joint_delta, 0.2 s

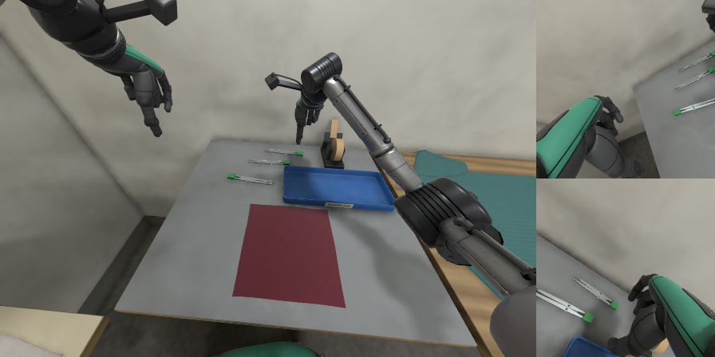R joints 73 24 -39 83 27 -93 42, 677 -180 141, 1 1 -100, 97 -24 1, 41, tips 15 4 124, 16 78 109, 6 43 75, -10 40 66, -21 39 60. L joints 108 49 -70 108 71 -92 53, 547 152 260, -1 0 -100, -100 4 1, 42, tips 15 -4 124, 16 -78 110, 6 -44 74, -10 -40 66, -21 -39 60. Torso joints 182. Base. Camera 177 -11 430, 71 -11 -69, -12 -99 3

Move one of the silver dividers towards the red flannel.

R506485493463493523495489t500510484i500497498m500501501r500500500l500500500 L476487488482475535485487t500489485i501508498m500501500r499500500l500500500
